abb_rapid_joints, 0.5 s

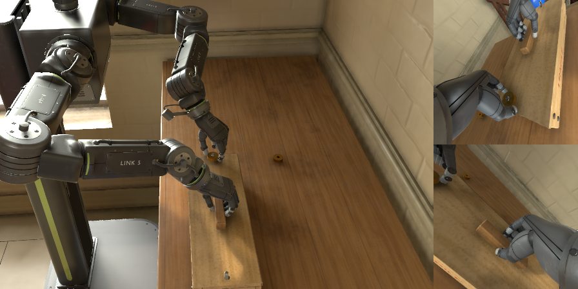R joints 51 101 -71 123 68 -35 30, 410 -412 109, 0 2 -100, 100 9 0, 17, tips 13 24 105, 18 53 105, 4 53 105, -11 52 103, -23 52 91. L joints 81 -8 -96 93 46 -69 69, 407 -225 110, 1 0 -100, -77 64 -1, 18, tips 14 -19 104, 12 -62 106, 5 -37 58, -8 -34 52, -18 -34 48. Torso joints 743. Base. Camera 349 -1167 893, 6 78 -62, 100 -7 0
T_ROB_R: MoveAbsJ [50.6,101.0,-70.8,122.6,67.6,-35.1,30.0], vmax, fine, tool0;
T_ROB_R: g_MoveTo 16.7;
T_ROB_R: Set_thumb [13.3,23.5,104.7];
T_ROB_R: Set_index [17.8,52.9,104.9];
T_ROB_R: Set_middle [3.6,52.8,105.0];
T_ROB_R: Set_ring [-10.5,51.7,102.9];
T_ROB_R: Set_little [-22.6,51.8,91.2];
T_ROB_L: MoveAbsJ [81.4,-7.9,-96.2,92.6,46.4,-69.2,69.2], vmax, fine, tool0;
T_ROB_L: g_MoveTo 18.0;
T_ROB_L: Set_thumb [13.5,-18.9,104.2];
T_ROB_L: Set_index [12.1,-61.6,105.5];
T_ROB_L: Set_middle [5.1,-37.5,58.4];
T_ROB_L: Set_ring [-7.8,-34.2,52.5];
T_ROB_L: Set_little [-17.8,-33.9,47.6];
Set_torso [742.9];
Set_base [0.0,0.0,0.0];

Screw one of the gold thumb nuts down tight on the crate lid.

T_ROB_R: MoveAbsJ [50.7,101.1,-70.8,122.6,67.6,-35.2,30.0], vmax, fine, tool0;
T_ROB_R: g_MoveTo 1.4;
T_ROB_R: Set_thumb [14.3,45.5,96.7];
T_ROB_R: Set_index [16.8,38.2,99.8];
T_ROB_R: Set_middle [3.8,48.0,103.1];
T_ROB_R: Set_ring [-10.9,49.1,102.1];
T_ROB_L: g_MoveTo 0.0;
T_ROB_L: Set_thumb [8.8,-33.0,101.3];
T_ROB_L: Set_index [16.8,-45.7,102.8];
T_ROB_L: Set_middle [5.0,-37.2,58.1];
T_ROB_L: Set_little [-17.6,-33.9,47.8];
Set_base [-0.1,0.0,0.0];
